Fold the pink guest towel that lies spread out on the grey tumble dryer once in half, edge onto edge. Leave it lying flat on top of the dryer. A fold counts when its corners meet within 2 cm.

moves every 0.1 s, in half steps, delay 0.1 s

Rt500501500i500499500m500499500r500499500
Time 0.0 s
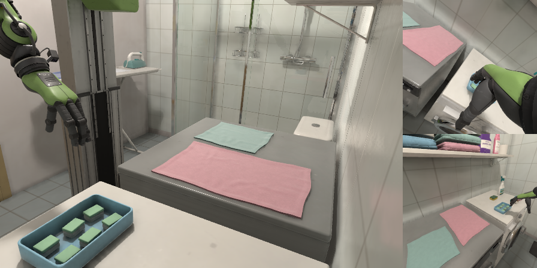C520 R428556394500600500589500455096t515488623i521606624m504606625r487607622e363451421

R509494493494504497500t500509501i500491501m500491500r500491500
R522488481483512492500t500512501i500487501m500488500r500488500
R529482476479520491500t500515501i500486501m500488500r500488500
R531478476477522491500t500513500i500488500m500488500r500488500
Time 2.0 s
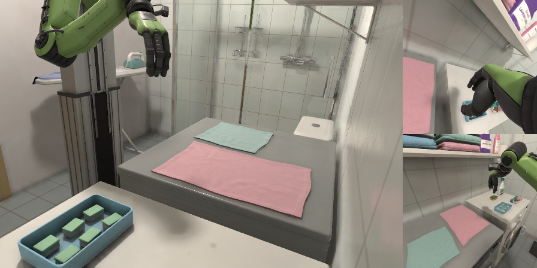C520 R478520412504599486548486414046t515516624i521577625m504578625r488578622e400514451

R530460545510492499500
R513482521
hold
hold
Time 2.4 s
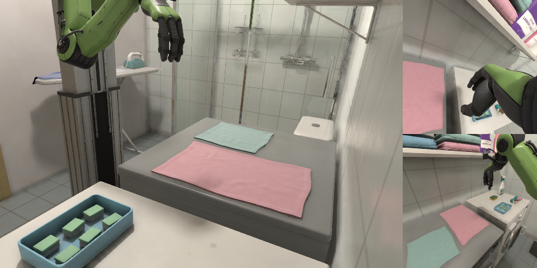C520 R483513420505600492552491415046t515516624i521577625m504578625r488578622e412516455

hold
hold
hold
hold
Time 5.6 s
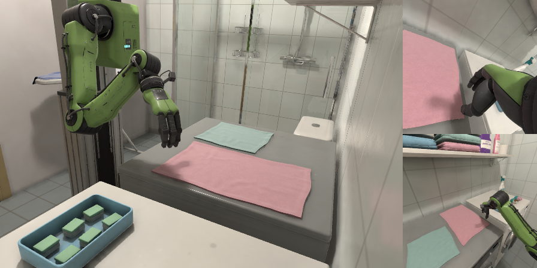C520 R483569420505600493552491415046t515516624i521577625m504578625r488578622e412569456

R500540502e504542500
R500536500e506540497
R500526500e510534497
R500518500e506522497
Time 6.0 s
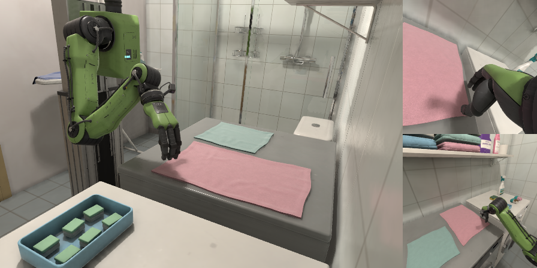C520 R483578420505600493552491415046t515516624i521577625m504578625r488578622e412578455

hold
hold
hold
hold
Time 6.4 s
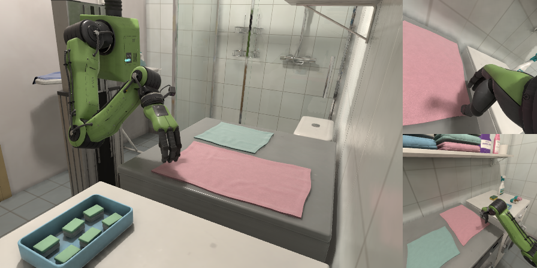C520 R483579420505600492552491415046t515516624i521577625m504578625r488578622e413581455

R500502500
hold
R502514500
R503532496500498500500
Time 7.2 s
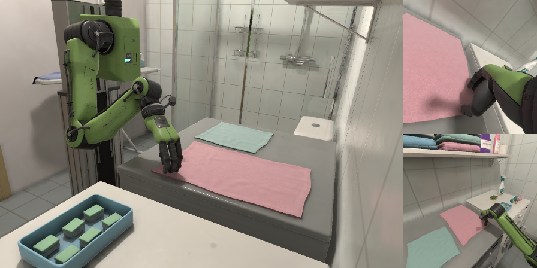C520 R484587419504600493554492416046t515516624i521577625m504578625r488578622e410583457

hold
hold
R500502500
R500506500
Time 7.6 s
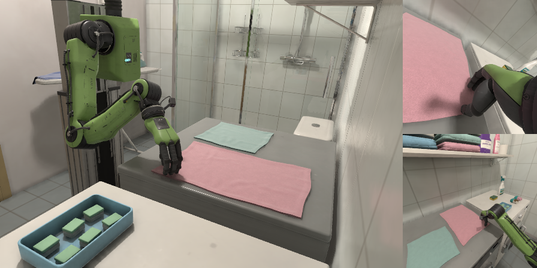C520 R484587419504600493554492416046t515516624i521577625m504578625r488578622e409583458

Rt500499500
R500508500t500499501
hold
Rt501498501
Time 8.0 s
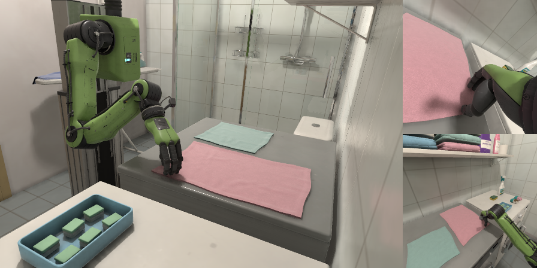C520 R484588419505600493554492416046t514517624i521577625m504578625r488578622e409583458

R498510498
hold
Rt503497500
hold
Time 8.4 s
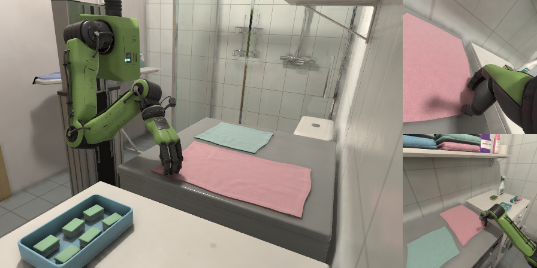C520 R484588419504600494554492416045t513517624i521577625m504578625r488578622e409583458

R498508496498500500500t502499500r500497500
Rt502507500i500496500m500498500r500494500
Rt501501500i500498500m500497500r500498500
Rt502510499i500495500r500497500
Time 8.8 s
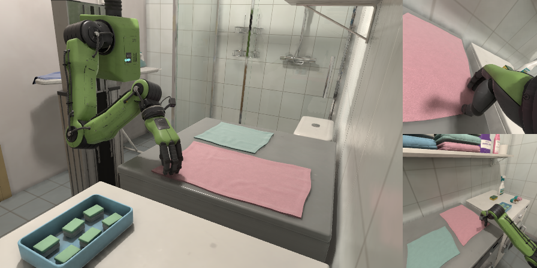C520 R484588419504600493554492416042t514519624i521575625m504577625r488574622e409583458

R500510496t501502500i500498500m500497500r500499500
Rt501507500i500496500r500496500
Rt502515497i500491498m500495499r500496500
Rt502520496i500488498m500494499r500496500
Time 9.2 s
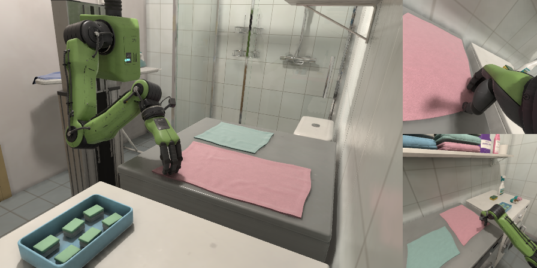C520 R484588420504600493554492416033t514524623i521571625m504574625r488572622e409583458

Rt502520494i500488497m500492498r500496500
Ri500491498m500493499r500495500
R498504498t500501500i500496500m500496500r500495500
R498506500500500500500t500495503i500499501r500495500
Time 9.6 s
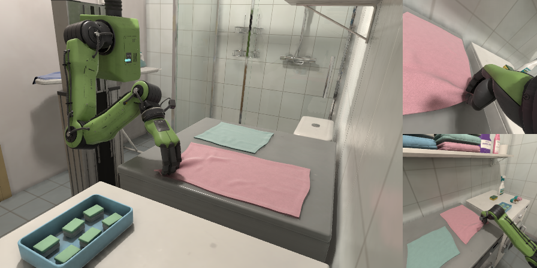C520 R484589419505600493554492416004t516543619i521560623m504565623r488566622e408583458

Rt500494503i500501501m500500501r500496500
R500508500t499494503r500496500
Rt499493503
Rt499492503i500502501m500500501
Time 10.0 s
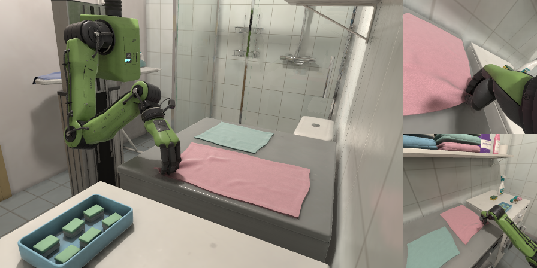C520 R484589419505600493554491416007t516540621i521560624m504564624r488561622e408583458

R498510500
Rt499491503i500503501m500501501r500502500
Rt499488503i500505501m500502501r500506500
Rt499487503i500506501m500503501r500507500
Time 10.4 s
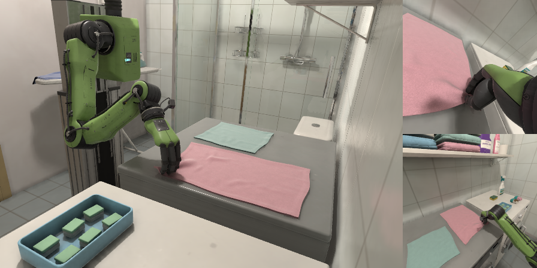C520 R484589419505600493554491416009t516539622i521562625m504564625r488561622e408583458

Rt499486503i500505501r500506500
R500510498t500485503i500504501m500503501
Rt500484503i500503500
Rt500484503i500503500m500502500
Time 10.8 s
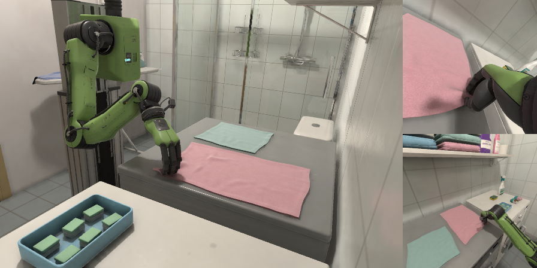C520 R484588419505600493554491416018t515534623i521567626m504567625r488568622e408583458

R498510500t500491502i500499500m499500500r500496500
Rt501502500i500494499m500497499r500493500
Rt502513496i500488497m500494498
Rt503522492i499485495m501492497
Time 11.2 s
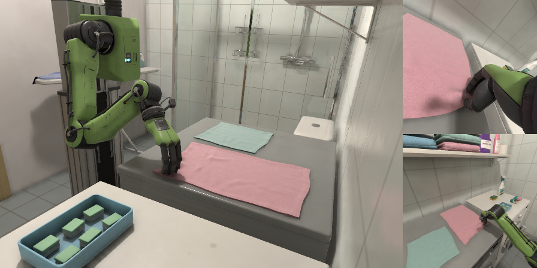C520 R484588419505600493554492416017t515533623i521564625m504566625r488563622e409583458

R498506496t503524490i499486495m500492497
R498504498t503523489i499486495m500493498r500499500
R498506500r500499500
R500506500t503519491m501494499r500498500
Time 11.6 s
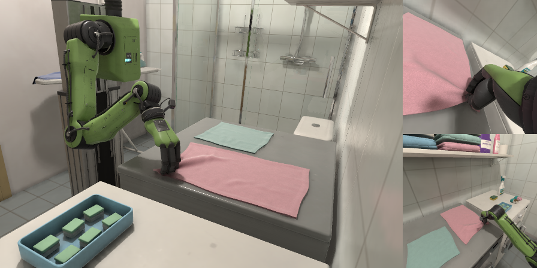C520 R484589419505600493554492416001t516543620i520559624m504561623r488561622e408584458

R500508498t502515494i500487496m501495499r500497500
Rt501509497i500491498m500497500
R500510500t501504499i500493499m500498500r500498500
Rt500501500i500495499r500498500
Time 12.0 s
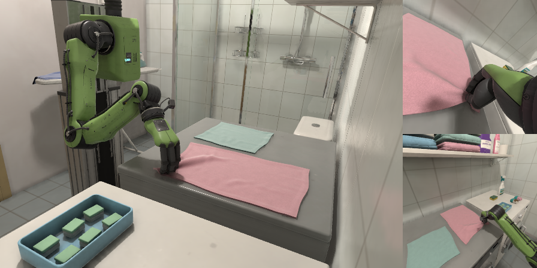C520 R484589419505600493554491416002t516543621i521559625m504560624r488558622e408583458

Rt500503500m500498500
Rt501505499i500494498
Rt501510496i500491497m500496499
Rt503522489i499483493m500492497r500499500
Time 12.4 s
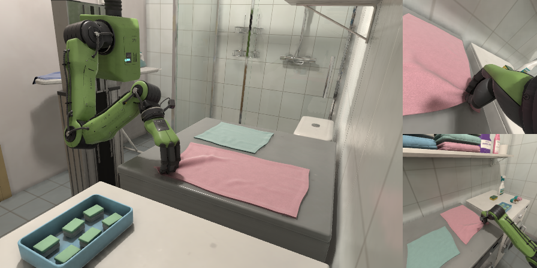C520 R484589419505600493554491416002t516542622i521559625m504560624r488556622e408583458

R500510498t504528485i499479491m501490496
Rt504528484
Rt504529484i498478491m501490496r500499500
R500510500m500490496
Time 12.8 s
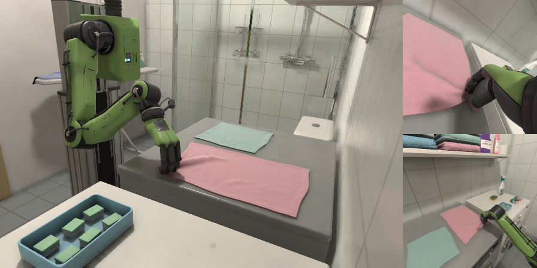C520 R484589419505600493554491416000t518544621i524559625m505557624r488555622e408583458

Rt502529483r500499500
Rt502530483i493478491m500491497r500498500
hold
Ri493478490r500498500
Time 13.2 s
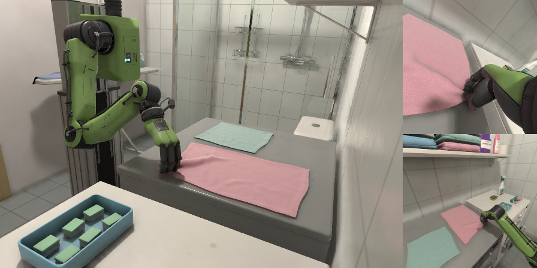C520 R484589419505600493554491416000t518544622i527557625m504555624r488553622e408583458

Rt502531482i493477489m501491496r500498500
hold
hold
Ri498475488
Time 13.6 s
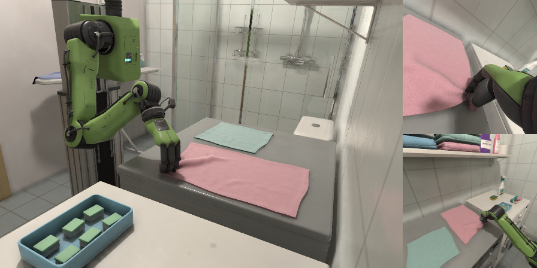C520 R484588419505600493554491417000t516545622i521559626m504554624r488551622e408584458

hold
R500504498
R502486498
R509464495500502502500
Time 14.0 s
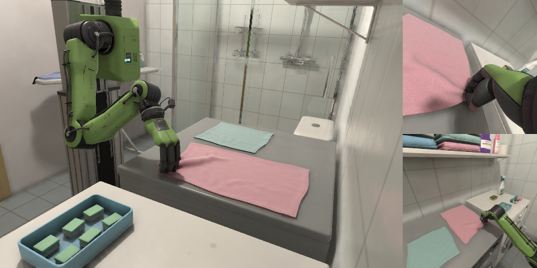C520 R484588419505600493554492416000t517545622i523558626m505555624r488551622e408583458

R521442489
R534432482500500502500
R551432472500496502500
R566436464500494502500
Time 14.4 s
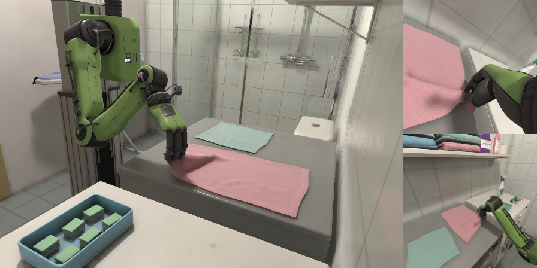C520 R490576416504600493554492416000t517545622i523558626m505555624r488551622e419579454

R577448456502492500500
R583460454502490500500
R587474451500488500500
R590486449500488500500
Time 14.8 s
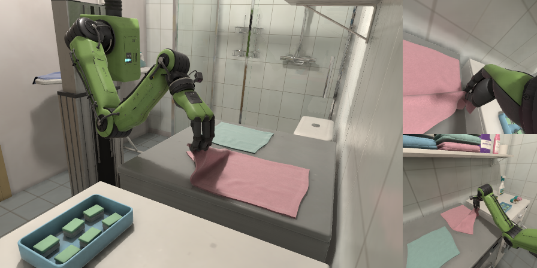C520 R507565406503600495560494420000t517545622i523558626m505555624r488551622e438569449

R590500449500488500500
R591512451500488498500
R587526451500490498500
R579538456500490498500
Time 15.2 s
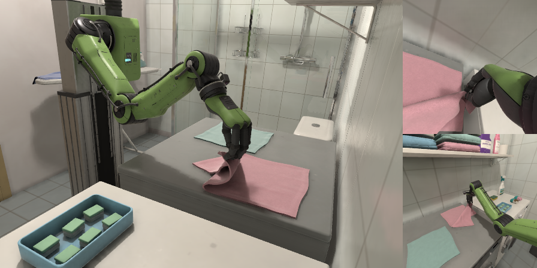C520 R527566395503600496567495426000t517545622i523558626m505555624r488551622e452556447

R568552462500492498500
R555560469500492498500
R536562480
R521556487498496498500
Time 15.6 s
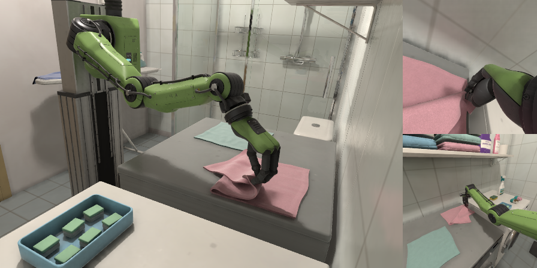C520 R540577387502600497571496430000t517545622i523558626m505555624r488551622e461542446

R507534495
R502512498
hold
R500500500
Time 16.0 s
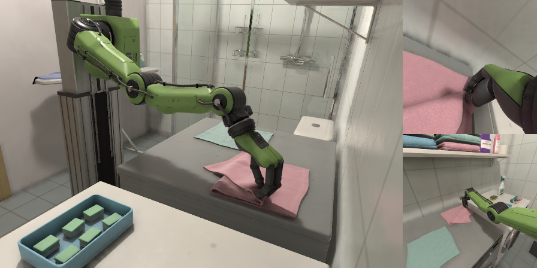C520 R542583386503600497572496431000t517545622i523558626m505555624r488551622e462539446

hold
hold
hold
hold
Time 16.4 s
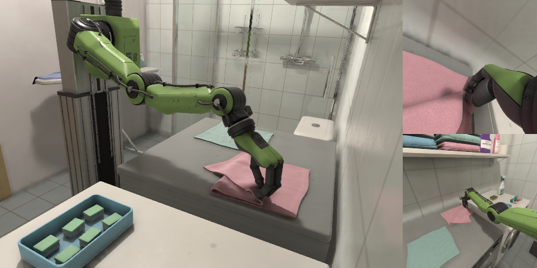C520 R542583386503600497572495431000t517545622i523558626m505555624r488551622e462539446

hold
hold
R513500492500498498500
R525500487498496498500i496475489
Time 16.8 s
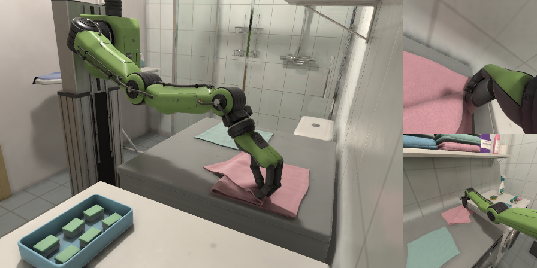C520 R542583386503600497572495431000t517545622i523558626m505555624r488551622e462540446

R517498494498496498500t501519490i497483493m500496498r500504500
R506500499t499497499i498498497m500507500r500508500
Rt498481502i498509499m500514501r500517500
Rt498478503i498511500m500515502
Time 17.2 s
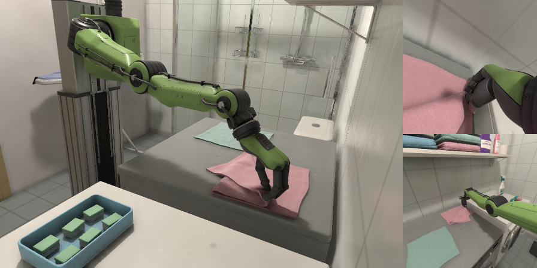C520 R546583384505600496574494433001t517543621i522560625m504558624r488557622e465531445

Rt498481503i499511501m500510502r500510500
Rt499493501i500504500m500503500
Rt500499500
R500496500t500499500i500501500m500501500r500503500
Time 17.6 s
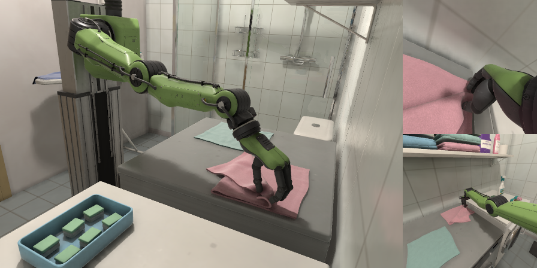C520 R546583384505600496574494433032t515523624i521570625m504570625r488570622e465531445

R498472502t500496500i500505500m500505500r500505500
R497450504
R488454516500502502500i500503500
R477466529
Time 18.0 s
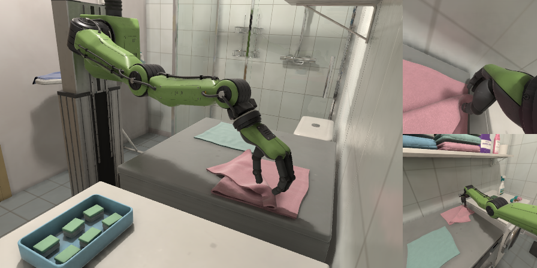C520 R545576385505600495573493432039t515520624i521574625m504574625r488574622e465533445

R472474536
R467478544
R455488560500500500500
R444498571
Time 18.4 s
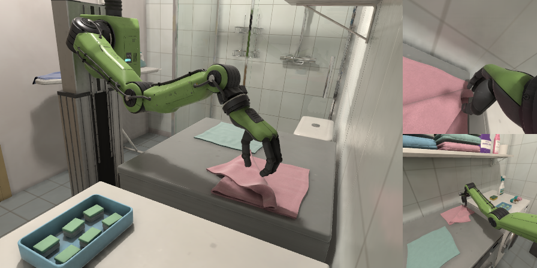C520 R538570394504600495573493432040t515520624i521575625m504575625r488575622e460546448

R439506578500498500500
R437516580502496502500
R441524578502496502500
R448526569502496500500
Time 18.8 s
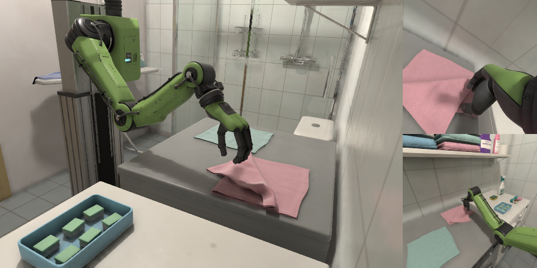C520 R524572410505600495574493433040t515520624i521575625m504575625r488575622e450564455

R457524558502496502500
R469518544502496502500
R485510524
hold
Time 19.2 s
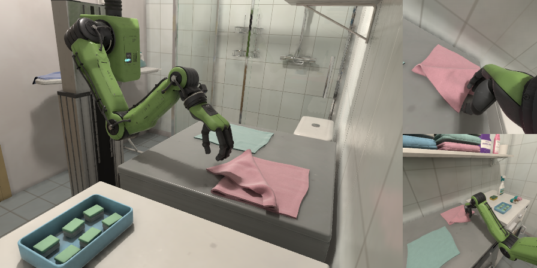C520 R516576421505600496576493435040t515520624i521575625m504575625r488575622e441574461

hold
hold
R512524503500496500500
R523546505500492500500
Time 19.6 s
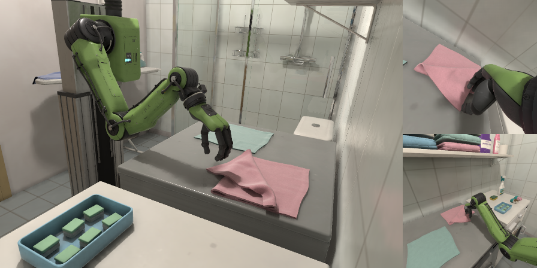C520 R516577422505600496576493435040t515520624i521575625m504575625r488575622e441575462

R519552504500494500500
R508542501
R500524502
hold
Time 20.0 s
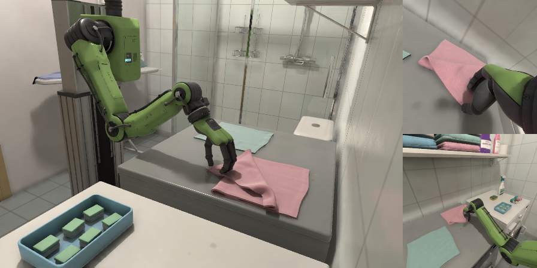C520 R519587422505600496578494438040t515520624i521575625m504575625r488575622e440577465

hold
hold
R500502500
R500504500
